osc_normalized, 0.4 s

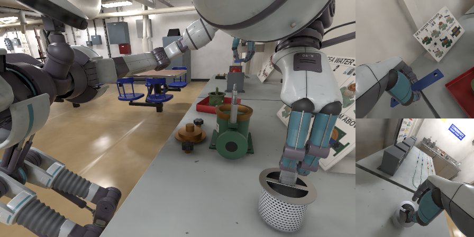R 748 -291 149, 0 0 -100, -37 -93 0, 34, tips 21 31 153, 29 85 155, 6 85 155. L 861 516 242, 0 0 -100, -88 47 0, 23, tips 22 -36 153, 31 -79 154, 6 -80 155. Camera 574 -556 323, -8 92 -38, 100 7 -4

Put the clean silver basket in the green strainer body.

[0.015, -0.003, -0.145, 0.000, 0.000, 0.000, 0.42, 0.000, 0.000, 0.000, 0.000, 0.000, 0.000, 0.000, 0.000, 0.000, -0.001, 0.000, 0.000, 0.000, 0.000, 0.000, 0.87, 0.000, 0.000, 0.000, 0.000, 0.000, 0.000, 0.000, 0.000, 0.000]
